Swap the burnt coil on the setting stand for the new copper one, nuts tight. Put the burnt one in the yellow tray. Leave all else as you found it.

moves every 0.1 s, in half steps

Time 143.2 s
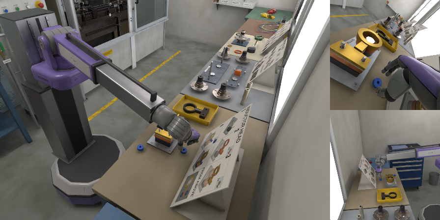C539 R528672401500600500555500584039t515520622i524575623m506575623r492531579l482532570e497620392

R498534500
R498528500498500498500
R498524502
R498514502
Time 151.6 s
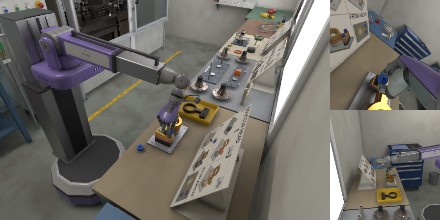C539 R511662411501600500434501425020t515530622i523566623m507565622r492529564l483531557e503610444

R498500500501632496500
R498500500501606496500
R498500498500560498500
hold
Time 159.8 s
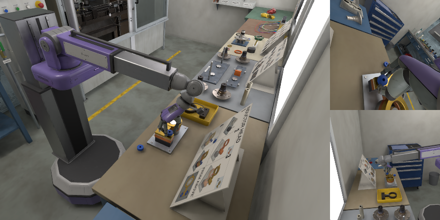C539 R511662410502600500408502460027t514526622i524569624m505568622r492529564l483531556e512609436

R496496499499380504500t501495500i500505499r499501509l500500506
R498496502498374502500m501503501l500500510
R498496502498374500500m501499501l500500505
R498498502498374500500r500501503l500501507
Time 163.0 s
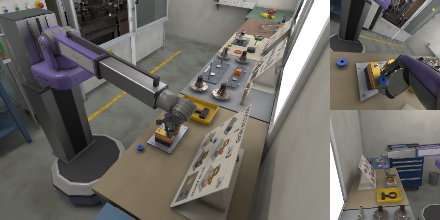C539 R511661410502600498477503597023t515528623i525566623m507566624r492531578l482532570e500609401

R498500500502534500500t502514494i498494498m499491496r500499496l501499496
R498500500502568500500t502515495i499493498l502499496
R498498500502600500500t502511497i499495499m500493498r500499496l502500496
R498498502502620500500t502511497i499494499r500499496l502500496
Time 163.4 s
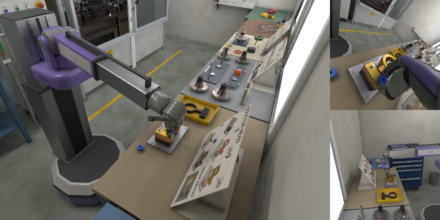C539 R511662410500600498519502598021t515529621i524566623m506565623r492530575l483531566e491609400

R498498502504624499500t502513496i499493498m500493497r500499496l501499496
R498498502502626498500t502515495i499492498m499491496r500499496l500499496
R496498501500626498500t502517494r500499496l500499496
R496498501498624498500m500492497r500499496
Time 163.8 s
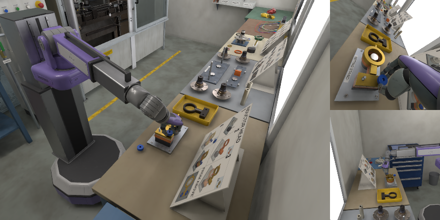C539 R511662410498600500586501551021t514529621i524566623m506564622r492529570l483530560e472609410

R498498502498624498500r500499496l501500498
R498498502498626498500t503516495r500500496l500501498
R498498502496624497500
R498498502496622499500
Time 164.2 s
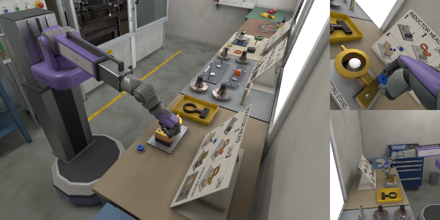C539 R511662410499600501595502469021t514529621i524566623m507565623r492529566l483531557e464609430

R499498504496618499500m499491497r500500497
R500498502496620499500
R500498502496624499500
R500498500496626501500
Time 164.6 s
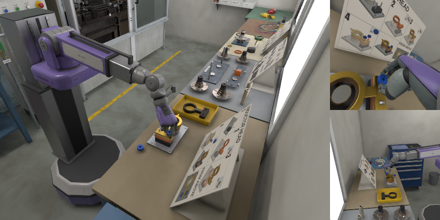C539 R511662410500600502542501409021t514530621i524566623m506565623r492529565l483531557e474609445

R500498500496624501500
R500498500498626502500
R500498500498626502500
R500498498500624502500
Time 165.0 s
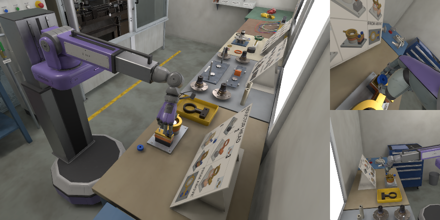C539 R511662411501600500460501409020t514529621i524566623m506564623r492528564l483531557e495610448

R500498498500626502500
R498498498500626498500
R498498500499620496500t504515495i498491498
R498498500498582498500
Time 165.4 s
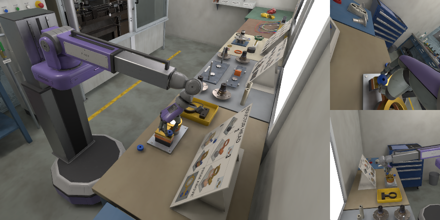C539 R511662411503600498405502469020t514529621i524566623m506564623r492528564l483531557e512609435

R498498498500538500500
R498498498502510500500
hold
hold
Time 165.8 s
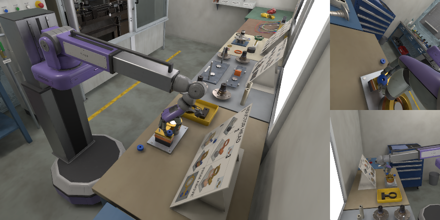C539 R511662411503600498401502486021t515529621i523566623m506564623r492528564l483531557e514609431

R498498500500496500500t502509497i499495499m500496498r500500499
R498498500500494500500t500501500i500499500m500499500r500500499
R498498500500494500500t500499500i500501500m500501500r499500500
R498498498500492500500r499500500
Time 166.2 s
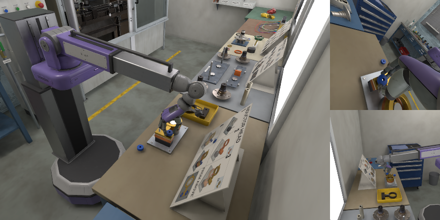C539 R511662411502600498402502483023t515528622i523567623m505565623r492528565l483531557e514609431

R498498498502482500500t500499500i500501500m500501500r500500499
R498498500502466502500i500501500m500501500r501500500
R498498500502432502500t500496500i500504500m500505500
R498498500500400502500t500495500i500506500m501509500r500501506l500500506
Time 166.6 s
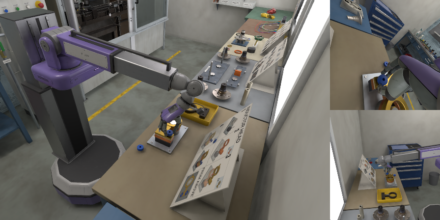C539 R511662410502600500408501460027t514526622i523570623m505568623r493528565l483531557e512610436

R496498499499380504500m501509499r499501506l499500505
R498496502497374504500i500502500m501503500l499501509
R498496502498374502500r499501503l499501505
R496496501500374500500m500498500r500501503l500501504
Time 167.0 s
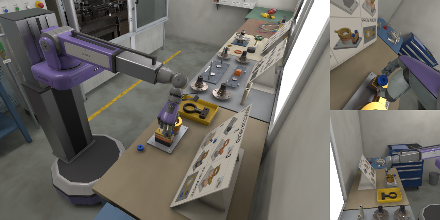C539 R512662410499600500468500405037t514522622i523574623m507575623r492530572l482532565e494610448

R496498499500374498500r500501503l500501503
R496498499500374498500r500501503
R496498499501376496500r500501503l500501502
R496498499501380496500
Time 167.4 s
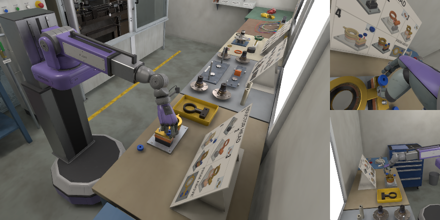C539 R511662411498600501550502413037t514522622i523574623m506574623r492531576l482533568e473609445

R496496499501384496500r500500502l501500503
R496496497501386496500
R498496498503382496500
R498498498503380496500l500500501
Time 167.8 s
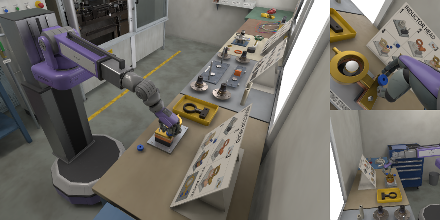C539 R511662411498600499594502465037t514522622i523574623m506574623r492531578l482532570e464609430

R500498498502374498500
R500498498504374499500
R500496498504374499500
R498496500504376501500
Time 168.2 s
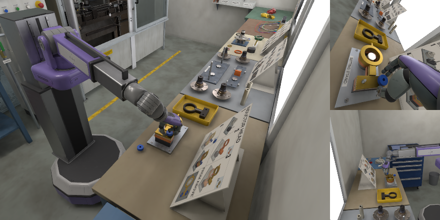C539 R511662410500600498583501556037t515522622i523574623m506574623r492531578l482532570e472609410

R498496500504376501500
R500496500504374503500
R498496500502374502500
R498496500498374500500
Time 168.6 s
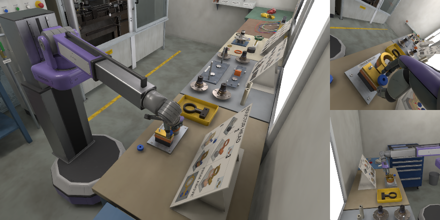C539 R511662410501600498513502599037t515522622i523574623m506574623r492531578l482532570e492609400

R498496502498408498500
R500496502500454500500
hold
hold
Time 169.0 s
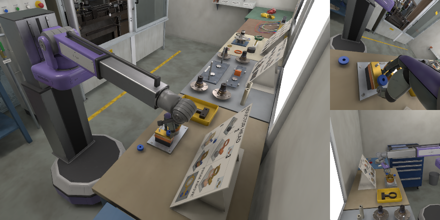C539 R511662410503600498471503596037t515522622i523574623m506574623r492531578l482532570e501609401

R498498500500504502500
R498498502500506500500t500503500i500497500m500496500
R498498502500506500500t500507500i500493500m500493500
R498498500500506500500t500510500i500490500m500491500
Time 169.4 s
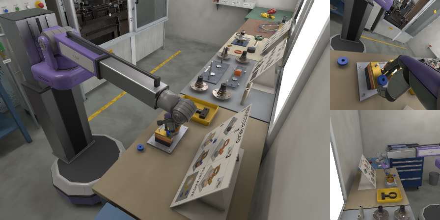C539 R511662410502600498474503597030t515525622i523571623m506570623r492531578l482532570e501609401

R498498500500506500500i500491500m500493501
R498498500500508500500t501503499i500500499m500500499r500500499l500500499
R498498500500518500500t502509497i499497499m500497498r500499496l501499497
R496498499502534500500t502516494i499493498m499494497l501499496
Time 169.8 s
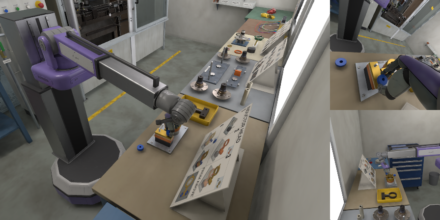C539 R511662410502600498481503598023t515528622i524567623m506566622r492531577l482532569e500609400

R496498501502568500500r500499496l502499496
R496498501502600502500t503517494i499489497m500491497r500499496l502500496
R498498502502620500500r500499496l501500496
R498498502502624498500r500499496l501499496
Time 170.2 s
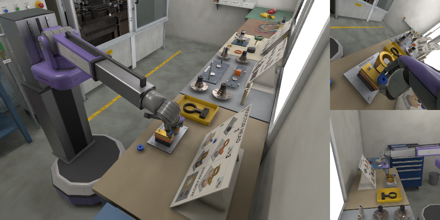C539 R511662410499600498539502592020t513530621i524566623m506565622r492530573l484531563e486609401

R496498501502626498500i498491498r500499496l501499496
R496498501500626498500t505517495m499493498r500499496l500500496
R496498501498626498500r500499496
R498498502498624498500r500499496l500500498
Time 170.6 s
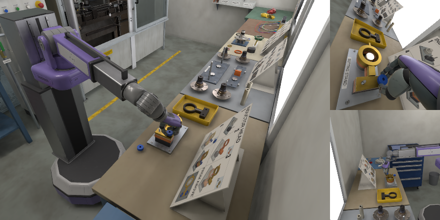C539 R511662410498600500595502532020t513530621i524566623m506565622r492528568l483531558e468609414

R498498502498624498500
R497498504496620497500r500500497l500500499
R497498504496618497500
R499498504496616499500
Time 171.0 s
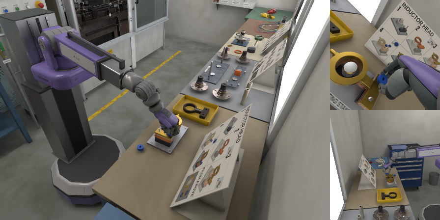C539 R511662410499600501588502452020t514530621i524567623m506565623r492528565l483531557e465609434

R500498502496616499500
R502498502496620499500
R502498500496622499500
R502498500498626502500
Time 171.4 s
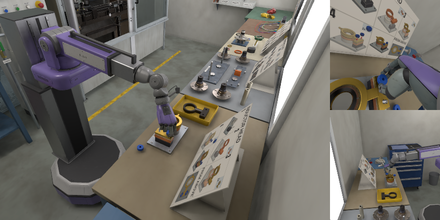C539 R511662410500600501526501404020t514530621i524566623m506565623r492528565l483531557e478609447

R500498500498626502500
R500498498498626502500
R500498498498626502500
R500498498500626502500
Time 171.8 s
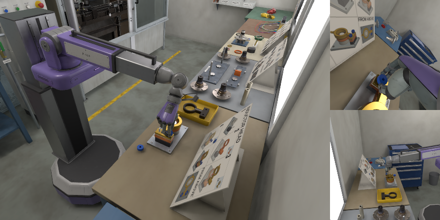C539 R511662411501600500445501417020t514530621i524566623m506564622r492528565l483531557e500610446

R500498498500626500500
R498498498499622496500
R498498498498590498500
R496498497500546500500t505517494i498489497r500501498
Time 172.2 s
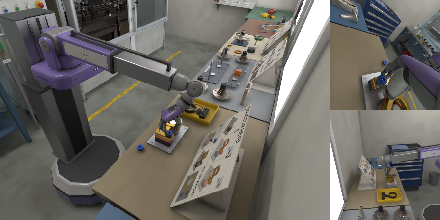C539 R511662411503600498403502474020t514530621i524566623m506564622r492528565l483531557e514610432

hold
hold
R498498498500498500500t505516495i499491498
R498498498500496500500t502507498i500496499m500497499
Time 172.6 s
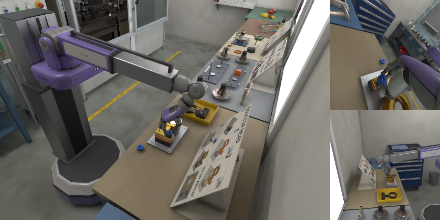C539 R511662411502600498401502485020t514530621i523566623m506564622r492529564l483531556e514610431

R498498498500494500500t500499500i500501500m500501500r500500501
R496498497500492500500r500500501
R498498498502482500500m500501500r500499500
R498498498502466502500t500499500i500501500m500501500r500500499
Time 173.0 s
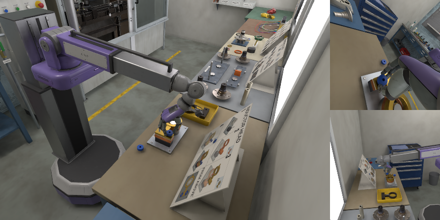C539 R511662410502600498402502479024t514527622i523568623m505566623r493528565l483531557e514610432

R498498500502432502500t500499500i500502500m500502500
R498498500500400502500t500494500i500506500m500507500r500500502l500500502
R498498500499380504500t501494500m501508500r499500505l500499505
R498496502499374504500t501496500i500503500m501506500r499502509l499501507
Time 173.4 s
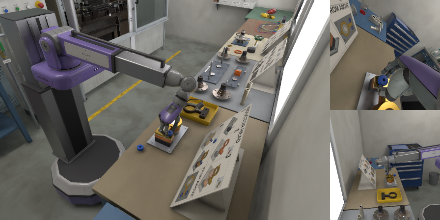C539 R511662410500600501431501427034t514523622i523573623m506572623r492528567l483530559e504610443

R496496501500374502500m501501500l500500507
R496498501498376498500r500501505l500502508
R496498499498376498500r500501505l500502506
R496498501500376498500l500501502
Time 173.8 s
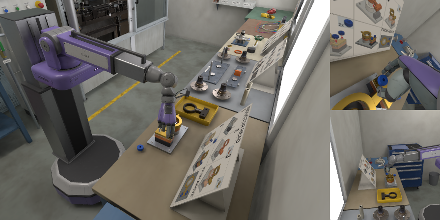C539 R511662410499600501499501400037t515521622i523574623m506574623r492530575l482531567e483610448

R496498501500376498500r499501502l500501502
R496498499501380496500l500500502
R498496498501382496500
R498496498503386496500
